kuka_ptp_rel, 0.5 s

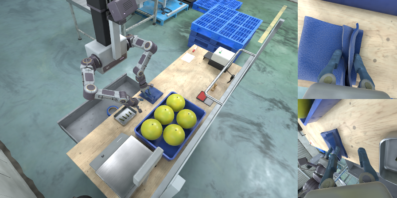R joints 94 43 72 93 38 -25 -28, 431 -97 984, 3 67 -74, -3 -74 -67, 51. L joints 110 -3 50 106 56 20 11, 405 49 936, 51 4 -86, -7 -99 -8, 29. Torso joints 548. Base. Camera 928 -728 2069, -34 52 -79, 78 62 7

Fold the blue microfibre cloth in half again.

L: PTP_REL {A1 -1.33, A2 -6.67, A3 2.21, A4 -7.12, A5 1.96, A6 -3.65, A7 1.16}
L: GRIP(29.8)
